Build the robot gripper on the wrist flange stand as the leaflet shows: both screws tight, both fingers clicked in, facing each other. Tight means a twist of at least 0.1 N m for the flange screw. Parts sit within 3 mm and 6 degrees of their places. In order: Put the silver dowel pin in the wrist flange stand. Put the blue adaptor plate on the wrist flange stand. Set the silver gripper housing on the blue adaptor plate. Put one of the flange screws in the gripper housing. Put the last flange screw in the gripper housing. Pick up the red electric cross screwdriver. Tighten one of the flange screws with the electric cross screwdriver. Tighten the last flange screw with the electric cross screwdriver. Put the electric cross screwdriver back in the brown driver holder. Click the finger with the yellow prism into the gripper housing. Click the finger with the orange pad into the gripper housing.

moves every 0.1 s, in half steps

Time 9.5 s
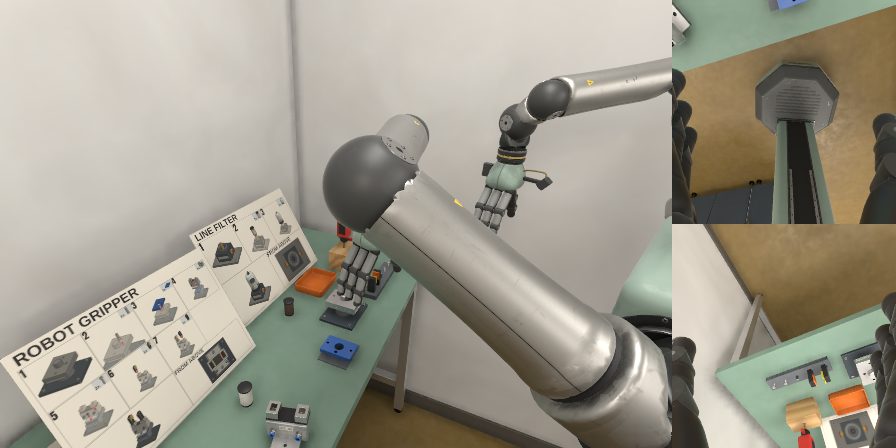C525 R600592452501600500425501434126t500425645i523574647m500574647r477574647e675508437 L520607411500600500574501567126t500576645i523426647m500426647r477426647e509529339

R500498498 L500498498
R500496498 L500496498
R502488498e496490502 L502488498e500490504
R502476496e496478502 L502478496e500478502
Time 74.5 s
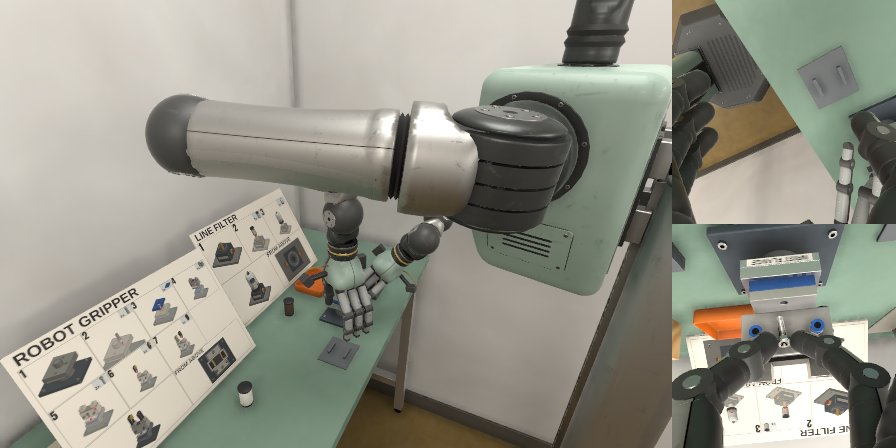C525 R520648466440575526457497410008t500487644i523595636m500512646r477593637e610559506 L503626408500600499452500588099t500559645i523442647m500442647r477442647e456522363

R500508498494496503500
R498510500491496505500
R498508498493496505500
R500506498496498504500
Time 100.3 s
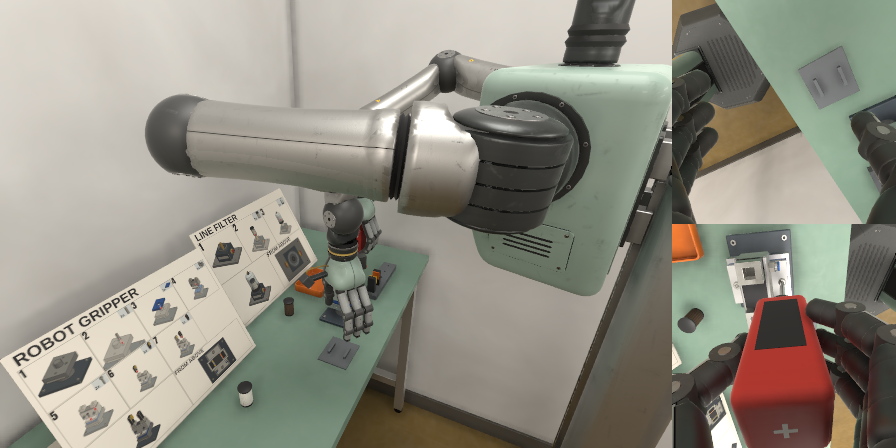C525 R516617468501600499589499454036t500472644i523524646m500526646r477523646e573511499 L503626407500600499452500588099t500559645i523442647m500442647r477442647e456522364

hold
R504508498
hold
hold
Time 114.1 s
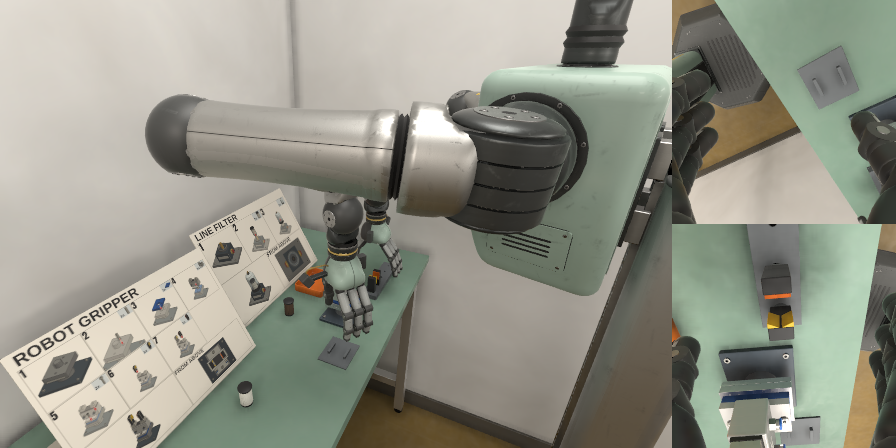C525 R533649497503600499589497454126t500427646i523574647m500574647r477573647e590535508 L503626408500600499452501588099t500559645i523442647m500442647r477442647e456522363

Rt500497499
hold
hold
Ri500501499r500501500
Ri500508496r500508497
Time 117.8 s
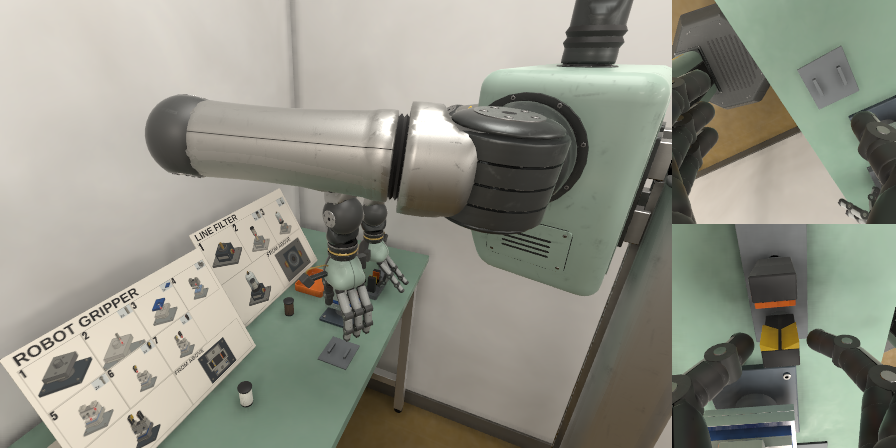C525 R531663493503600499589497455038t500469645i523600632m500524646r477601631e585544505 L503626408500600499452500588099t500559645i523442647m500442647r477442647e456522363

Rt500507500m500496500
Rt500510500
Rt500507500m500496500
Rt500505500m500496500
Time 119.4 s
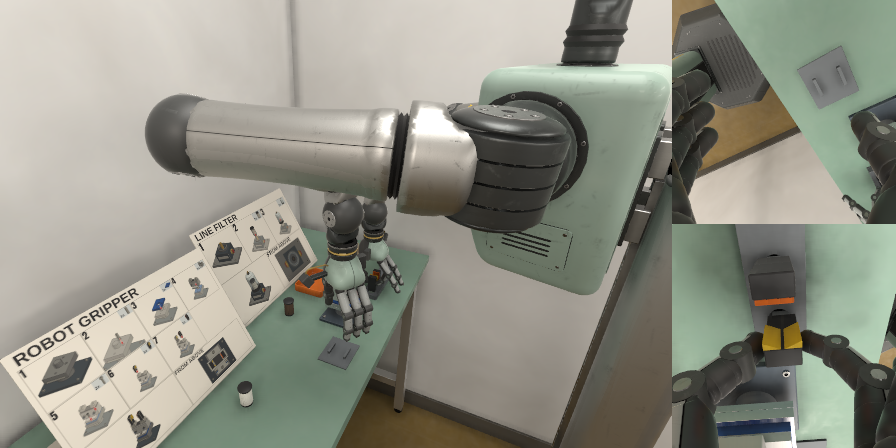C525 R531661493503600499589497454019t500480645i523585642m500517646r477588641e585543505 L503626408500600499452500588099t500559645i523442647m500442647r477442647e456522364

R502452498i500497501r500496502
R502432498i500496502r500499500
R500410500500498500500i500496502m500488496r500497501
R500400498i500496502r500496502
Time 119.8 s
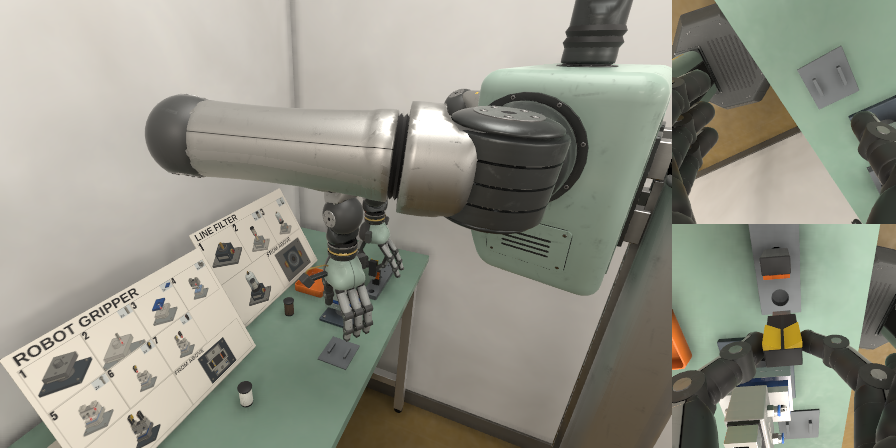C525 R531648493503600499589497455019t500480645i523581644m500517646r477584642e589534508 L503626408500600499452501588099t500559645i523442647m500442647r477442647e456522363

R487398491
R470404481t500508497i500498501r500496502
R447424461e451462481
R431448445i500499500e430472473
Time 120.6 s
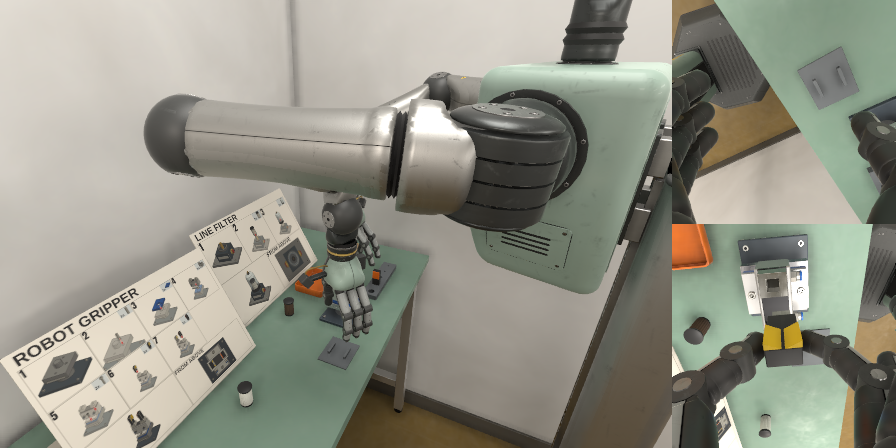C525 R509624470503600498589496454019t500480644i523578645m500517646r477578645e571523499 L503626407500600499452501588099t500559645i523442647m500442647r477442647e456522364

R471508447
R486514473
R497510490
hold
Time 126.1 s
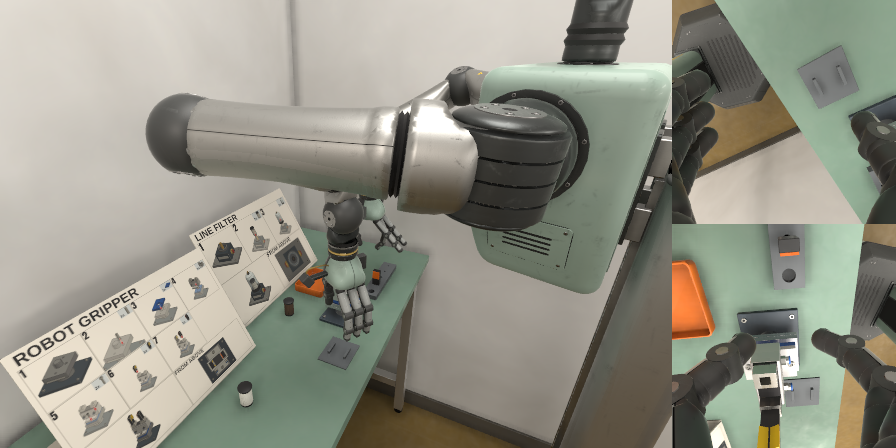C525 R529631496504600499589496455040t500470645i523601631m500528647r477602629e587520508 L503626408500600499452500588099t500559645i523442647m500442647r477442647e456522364

R547570557500500502500
R540574546
R535568539
R526548526502500500500
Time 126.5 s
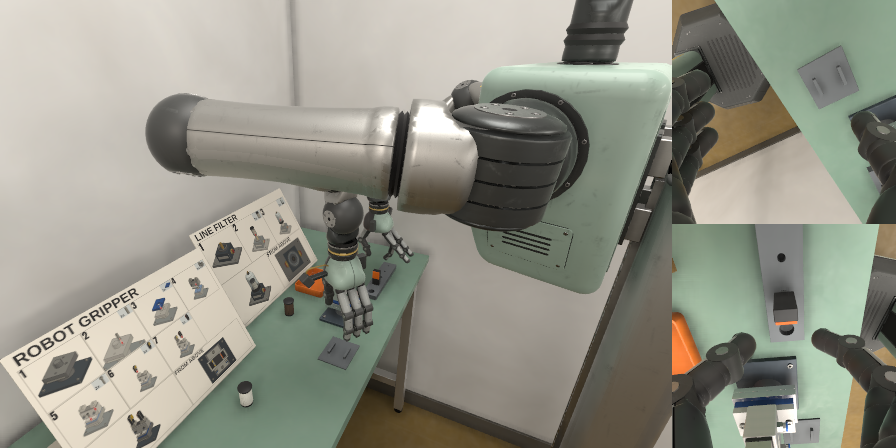C525 R537646506503600498589496455040t500470645i523601631m500528647r477602629e593528510 L503626408500600499452500588099t500559645i523442647m500442647r477442647e456522364

R517528514
R506510505
hold
hold
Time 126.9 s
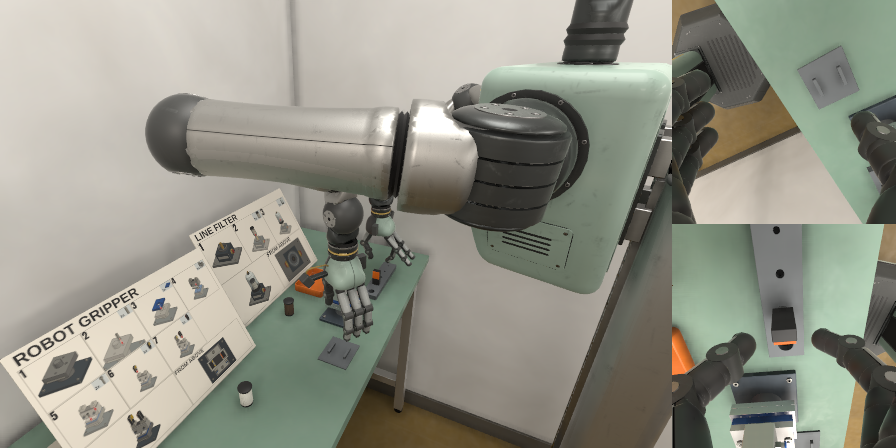C525 R538649507503600499589497455040t500470645i523601631m500528647r477602629e594531510 L503626408500600499452500588099t500559645i523442647m500442647r477442647e456522364

R502498496
R502500496
R499506494
R497514488t500501500i500502498m500499500
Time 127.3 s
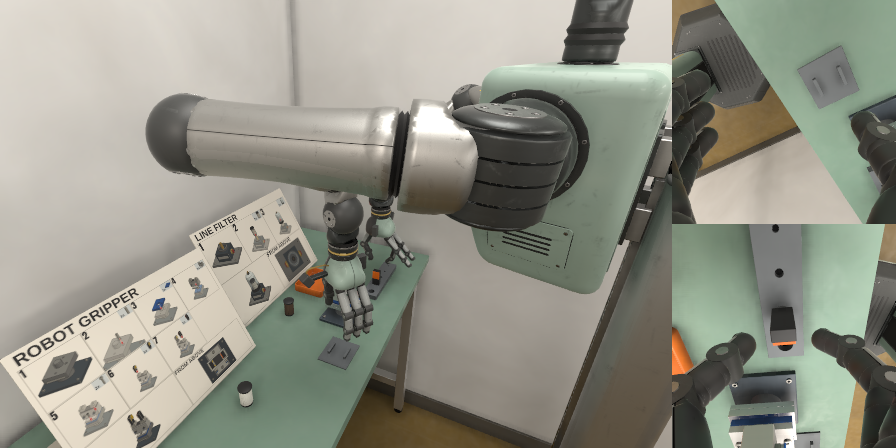C525 R538650507503600499589497455040t500470645i523601631m500528647r477602629e594531510 L503626408500600499452500588099t500559645i523442647m500442647r477442647e456522364

R496526480t500503499i500501499m500495499
R494536477t500501500m500499500
R495542484t500502500m500498500
R499540492t500505499i500500499m500493498r500498502
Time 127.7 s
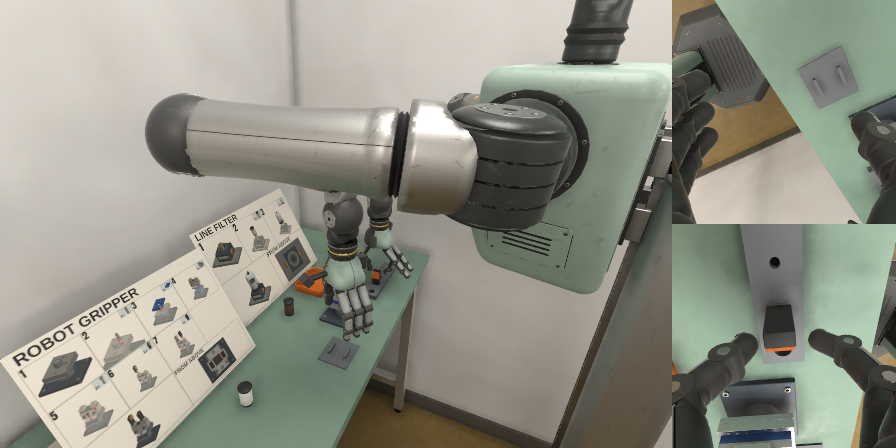C525 R537659503503600499589496455035t500472645i523600632m500525646r477602629e591536508 L503626408500600499452500588099t500559645i523442647m500442647r477442647e456522364

R500532496t500500501i500502498m500499500r500500499
R500520498t500500501i500504496m500502501
R502510498i500503498r500502498
Rr500502498
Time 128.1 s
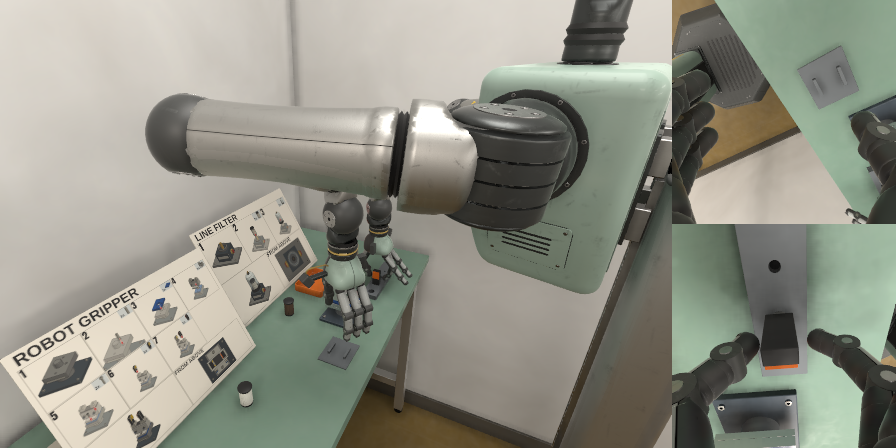C525 R537663503503600499589497455034t500473645i523600632m500525647r477599632e589540507 L503626408500600499452500588099t500559645i523442647m500442647r477442647e456522364

Ri500504497
Rt500503500m500498500r500503497
Rt500506500m500495500
Rm500495500
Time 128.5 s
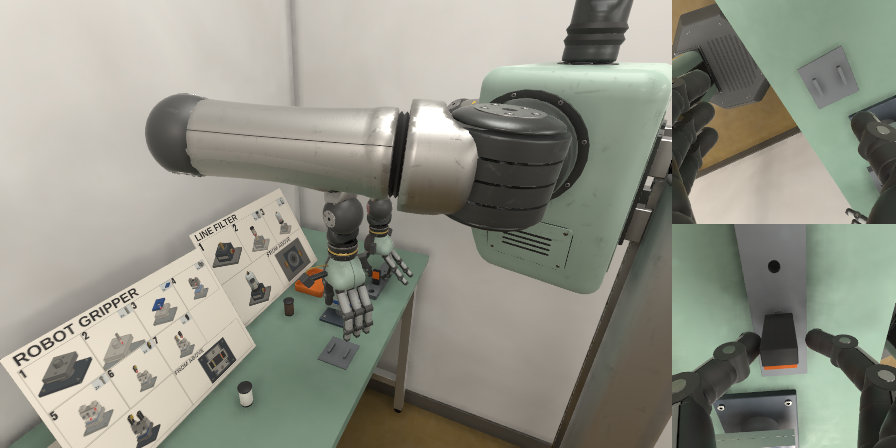C525 R537663503503600499589497455031t500475645i523602630m500523647r477599633e589540507 L503626408500600499452500588099t500559645i523442647m500442647r477442647e456522364

Rt500506500i500501499m500495500
Rt500503499m500497499
Rt500507498i500499500m500491497r500502498
Rt500510496i500497503m500485494r500499501
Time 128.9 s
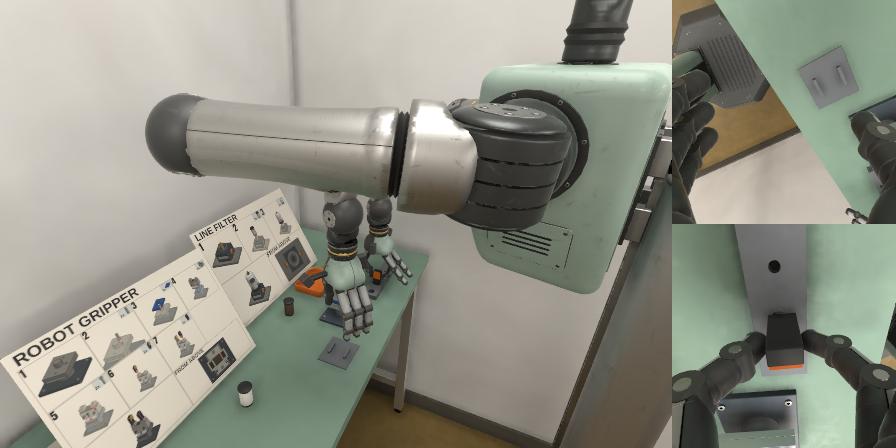C525 R537663503503600499589497455020t500480645i523599632m500518646r477598633e589540507 L503626408500600499452500588099t500559645i523442647m500442647r477442647e456522364

Rt500511496i500494505m500483494r500496503
Ri500494505r500495504
Ri500493505m500485495r500494504
Rr500494504
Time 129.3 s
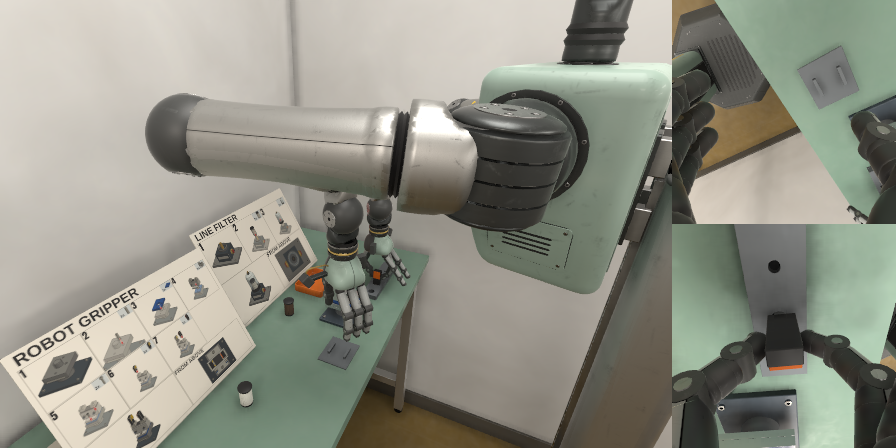C525 R537663503503600499589497455019t500481644i523592638m500517646r477592638e589540507 L503626408500600499452500588099t500559645i523442647m500442647r477442647e456522364

Ri500496503m500486495r500495503
Ri500496503r500494503
R500496498t500509497m500487495r500494503
R500486498i500499500r500494503
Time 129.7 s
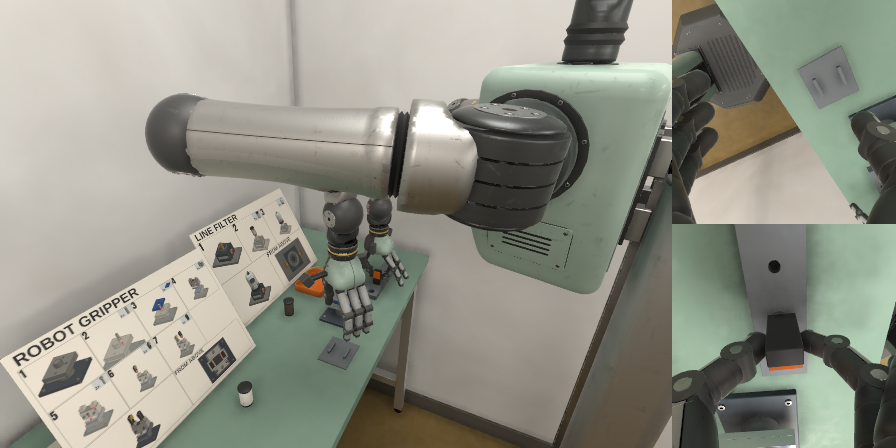C525 R537663503503600499589497455019t500481644i523588641m500517646r477585642e589540507 L503626408500600499452500588099t500559645i523442647m500442647r477442647e456522364

R502474498r500494503
R502458498m500488496r500494503
R502442498
R500422500
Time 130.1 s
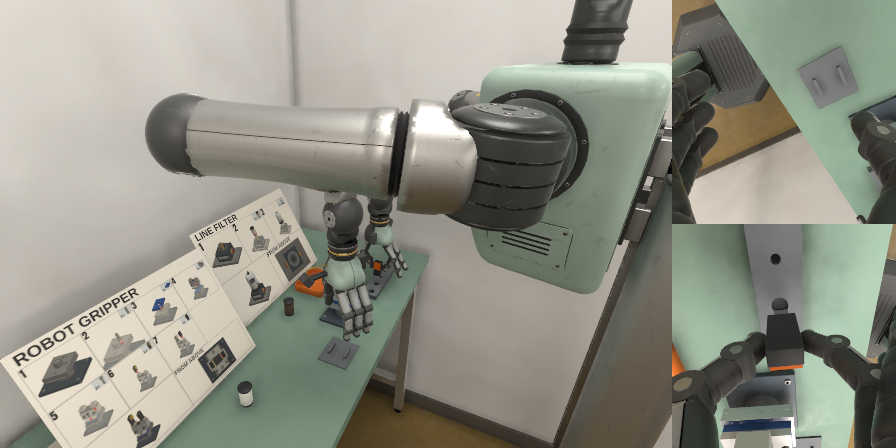C525 R537652503503600499589497455019t500481644i523584643m500518646r477578645e592535509 L503626408500600499452501588099t500559645i523442647m500442647r477442647e456522364

R500408498
R493404489e506444505
R482406478e494448499
R463426460e467462489
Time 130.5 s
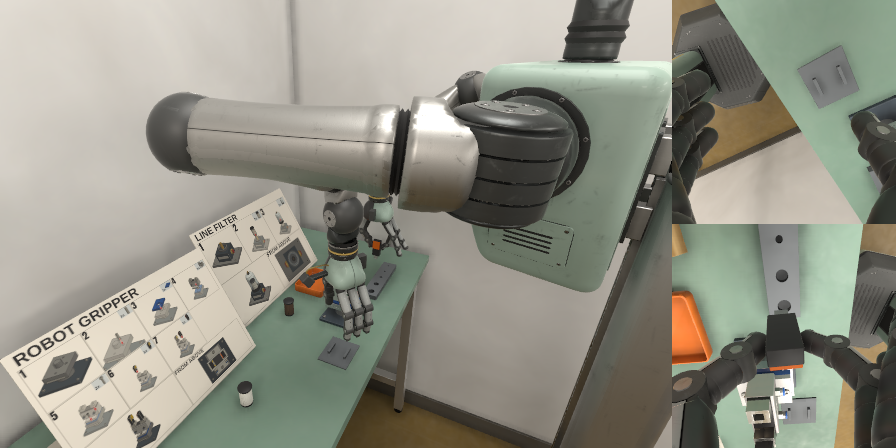C525 R534632500502600499589497455019t500481644i523584643m500518646r477578645e595523510 L504626408500600499452501588099t500559645i523442647m500442647r477442647e456522364

R445448445t500508498
R434464436m500488496
R432476431
R440492432498500500500t500507497m500489496
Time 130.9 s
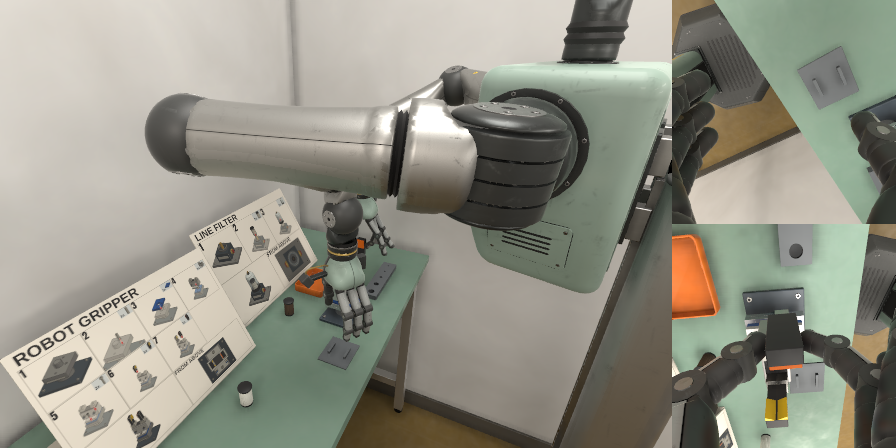C525 R519625486503600499589497455019t500481645i523584643m500518646r477578645e582520505 L503626408500600499452501588099t500559645i523442647m500442647r477442647e456522364

R449504439m500490496
R466508457t500506498m500490497
R480504474
R493502487t500507497m500489496
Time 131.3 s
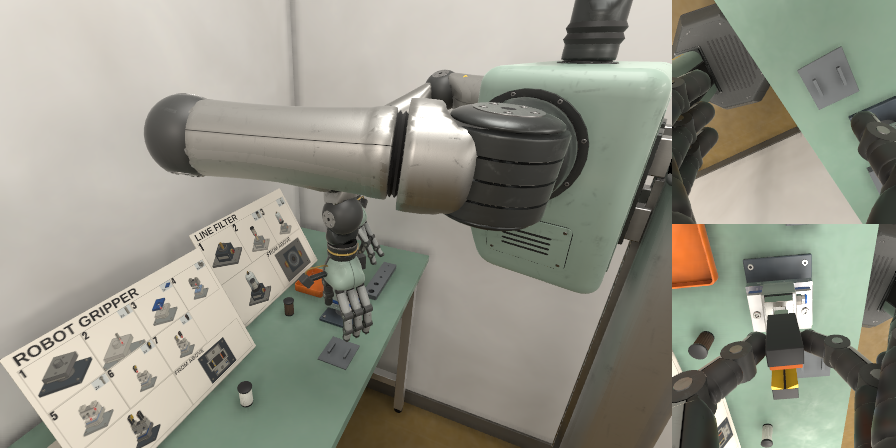C525 R512627478503600498589496455019t500481645i523584643m500518646r477578645e572522500 L503626407500600499452500588099t500559645i523442647m500442647r477442647e456522364

hold
hold
hold
Rt500509497m500487495
Rm500486495
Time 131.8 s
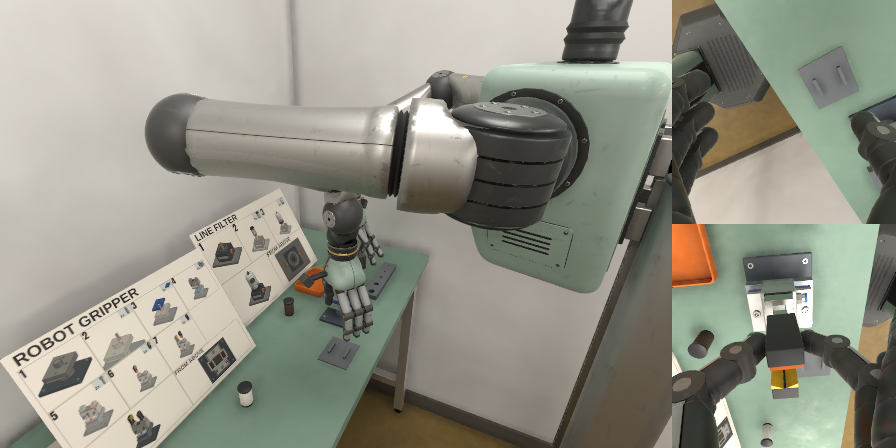C525 R512627478503600498589497455019t500481644i523584643m500517646r477578645e572522500 L503626408500600499452500588099t500559645i523442647m500442647r477442647e456522364

hold
hold
R502502500
R500506500500500498500
R498508498498502496500
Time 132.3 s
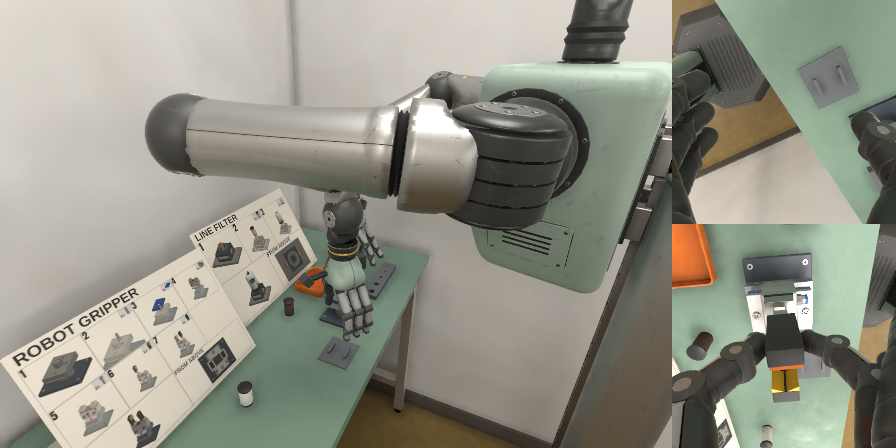C525 R512628478504600498589495455019t500481644i523584643m500517646r477578645e572523500 L503626408500600499452500588099t500559645i523442647m500442647r477442647e456522364

R498508498498502496500
R500508498
R502510498
R502510498500500500500
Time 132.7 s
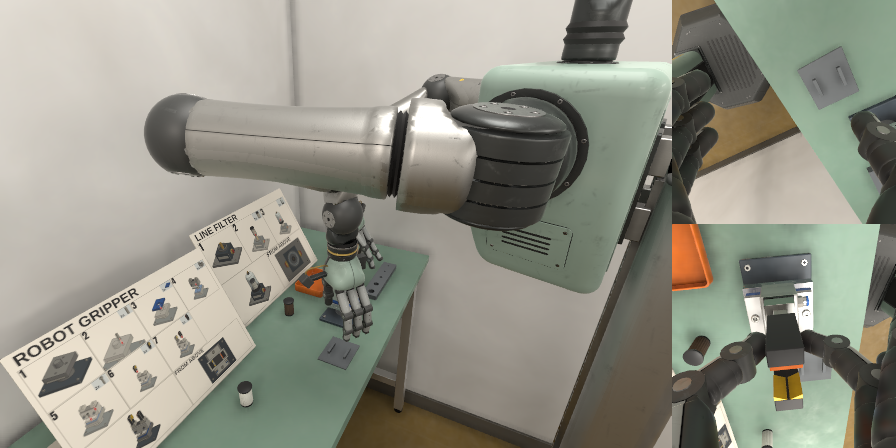C525 R512631478506600497589494454019t500481644i523584643m500517646r477578645e570524499 L503626408500600499452500588099t500559645i523442647m500442647r477442647e456522364

R502510498
R502510498
R502510500
R502508500
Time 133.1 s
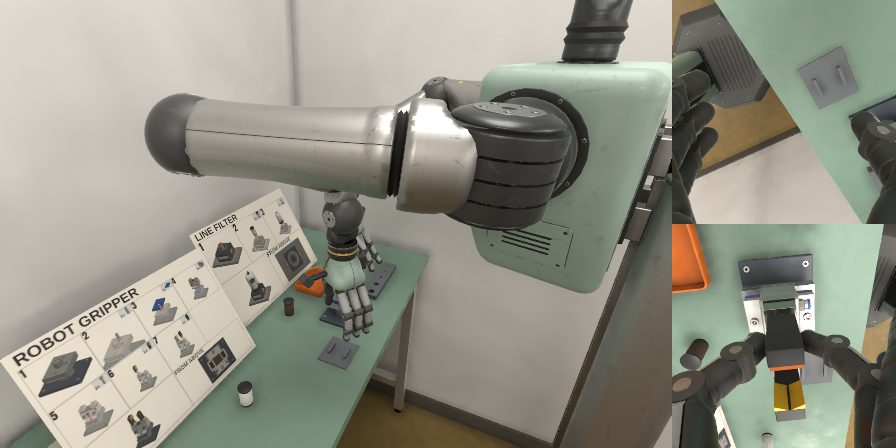C525 R511633478506600497589494454019t500481644i523584643m500517646r477578645e569526498 L503626408500600499452500588099t500559645i523442647m500442647r477442647e456522364

R504508498
R504512498
R504508500
R502498500
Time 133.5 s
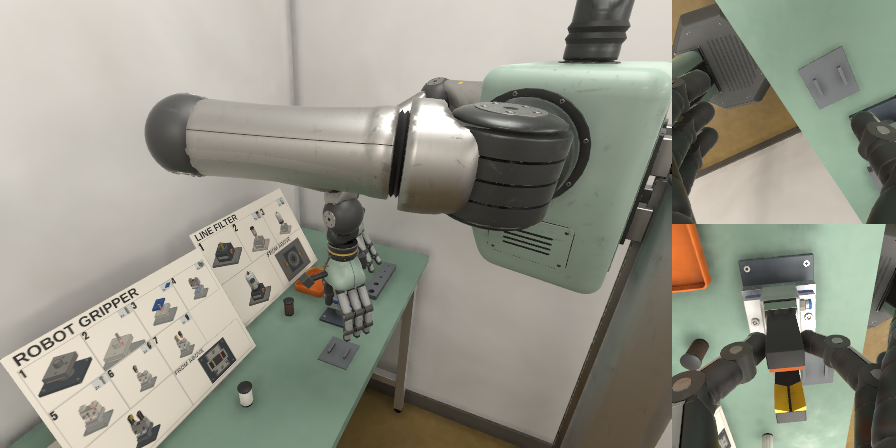C525 R511633478505600497589494454019t500481644i523584643m500517646r477578645e569526498 L503626407500600499452500588099t500559645i523442647m500442647r477442647e456522364

R504498500t500509497m500485494
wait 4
R504498500t500510497
R504496500
hold
hold
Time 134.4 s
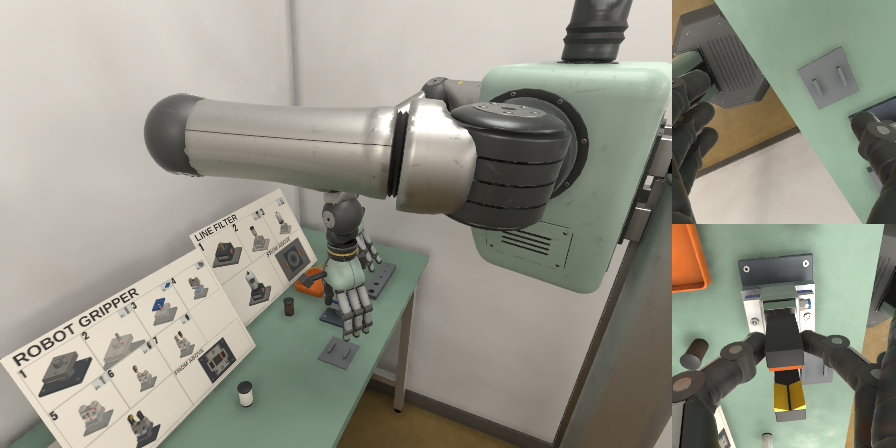C525 R511633478506600497589494454019t500481644i523584643m500517646r477578645e569526498 L503626407500600499452500588099t500559645i523442647m500442647r477442647e456522364

Rt500505498i500503498m500492497
Rt500500499i500501500m500499500
Rt500499500m500501500
hold
Rt500499500m500501500
Rm500501500r500502499
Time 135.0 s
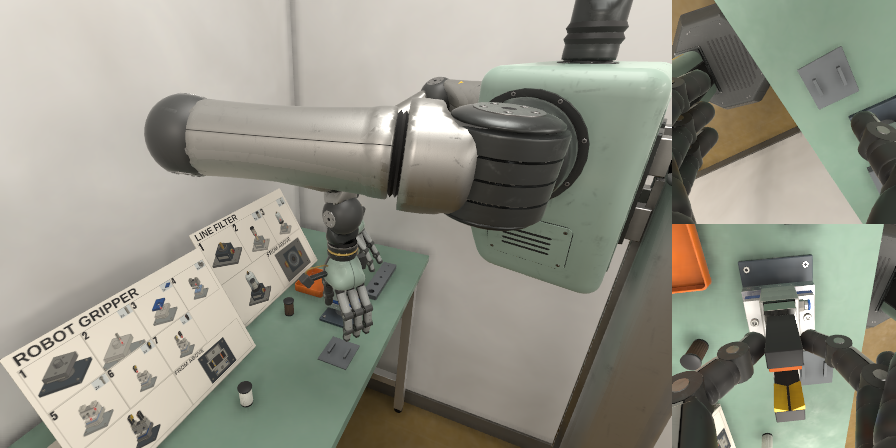C525 R512633478506600497589494454023t500479645i523584643m500519646r477578645e569526499 L503626408500600499452500588099t500559645i523442647m500442647r477442647e456522364

R502498498t500495500i500503498m500505500r500504498
Rm500504500r500504498
Rt500497500i500506496r500508496
Rt500498500i500511493m500502500r500513492
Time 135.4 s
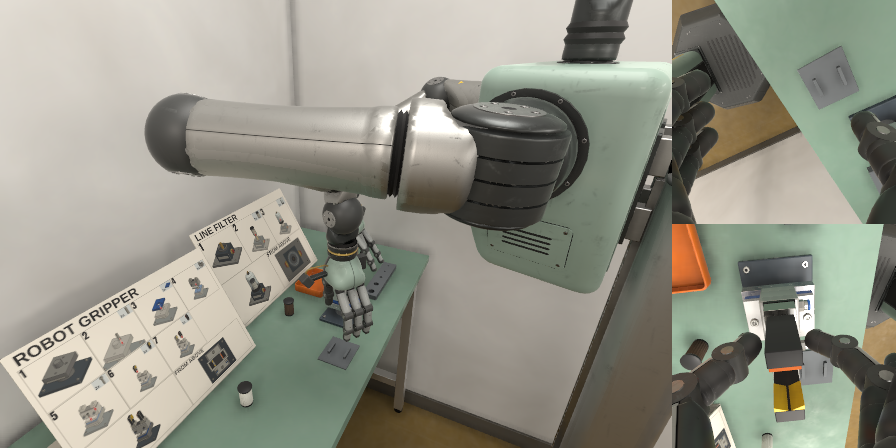C525 R512633478506600497589494454031t500474645i523589640m500523646r477585642e569526499 L503626408500600499452500588099t500559645i523442647m500442647r477442647e456522364

R502492498t500498500i500511492m500503500r500513491
R502482498i500510492r500513491
R504466500t500497500i500507494m500504500
R506450501t500496500i500505496m500504500r500506495
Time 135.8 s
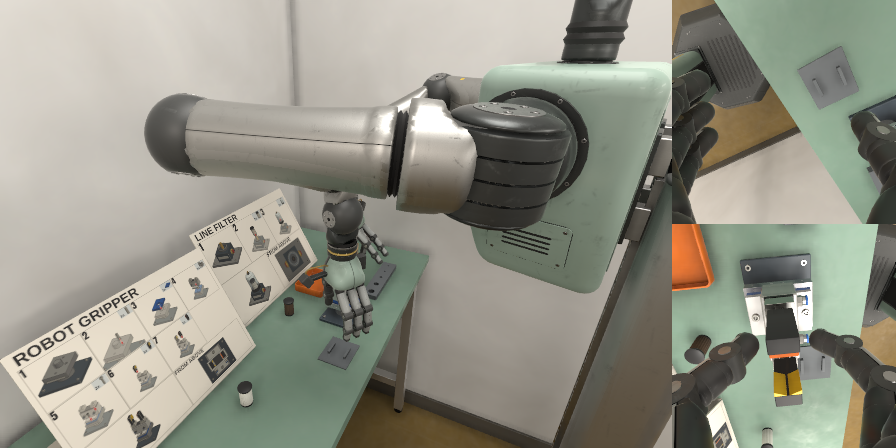C525 R512628478506600497589494454037t500472645i523600631m500527646r477600632e570524499 L503626408500600499452501588099t500559645i523442647m500442647r477442647e456522364

R519444512r500503497
R537450530502500502500t500494500m500506500
R554460543502500504500t500497500m500503500
R565470552502500504500t500494500m500505500
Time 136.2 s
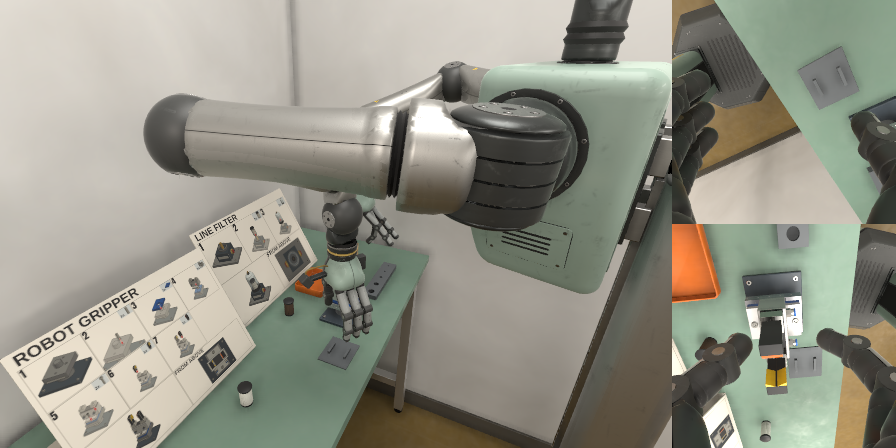C525 R520618485503600498589496454046t500467645i523602630m500531646r477602629e580517504 L503626407500600499452500588099t500559645i523442647m500442647r477442647e456522364

R565474554504500504500t500497500m500502500
R560478548502500504500t500494500i500500499m500505500
R545484534502500502500t500497500m500503500e553486515
R530490521t500495500i500501499m500506500
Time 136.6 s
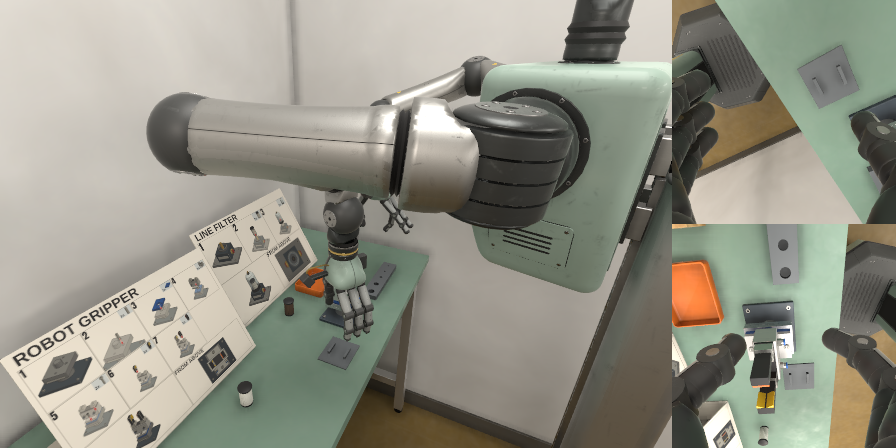C525 R532614495500600500589500454055t500463645i523599632m500536646r477602629e596514510 L504626408500600499452500588099t500559645i523442647m500442647r477442647e456522364

R515492509502500500500t500493500m500508500
Rt500493500i500503498
Ri500503497
Ri500502498
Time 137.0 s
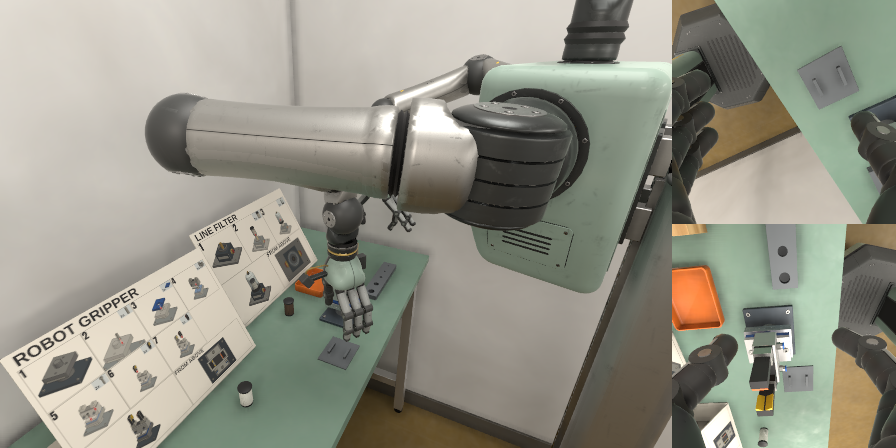C525 R533613496500600500589500454068t500457645i523601630m500542646r477602629e598513510 L503626408500600499452501588099t500559645i523442647m500442647r477442647e456522364

hold
hold
hold
hold
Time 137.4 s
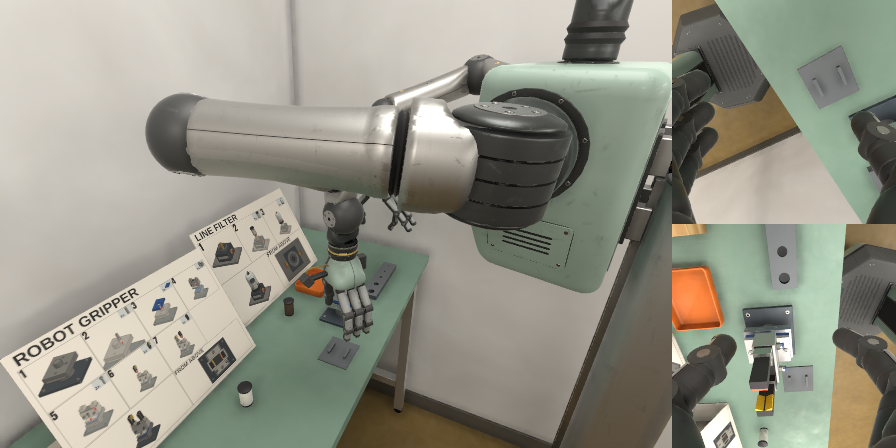C525 R533613496500600500589500454069t500456645i523603629m500543646r477602629e598513510 L503626408500600499452500588099t500559645i523442647m500442647r477442647e456522364

hold
hold
hold
hold
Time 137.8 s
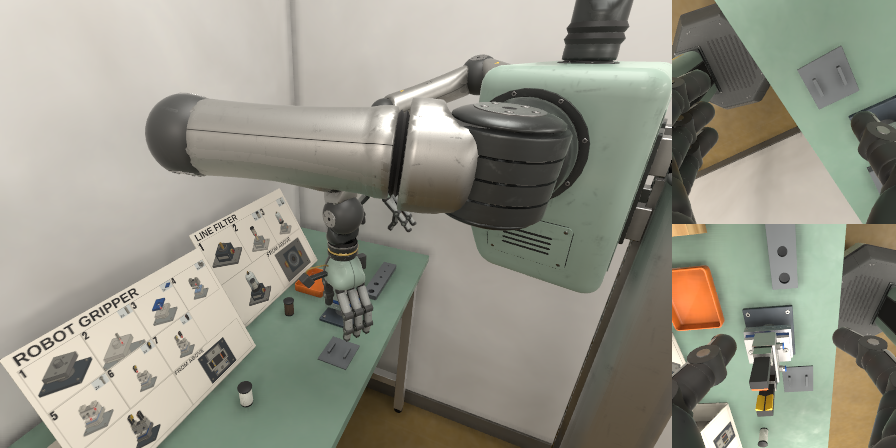C525 R533613496500600500589500454069t500456645i523603629m500543646r477602629e598513510 L503626408500600499452500588099t500559645i523442647m500442647r477442647e456522364

done
